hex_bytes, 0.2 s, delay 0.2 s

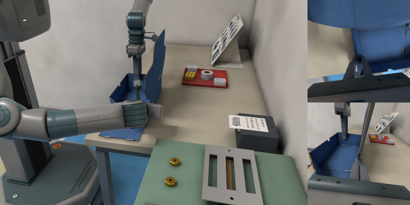R -15 491 831, 17 42 89, 98 3 -20, 3. L -77 482 1056, -1 100 -6, -21 -6 -98, 21. Base. Camera 1313, 0 50 87, 100 1 0

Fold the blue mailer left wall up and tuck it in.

800800800800800800FEF7F87F780D824814803E67800800800
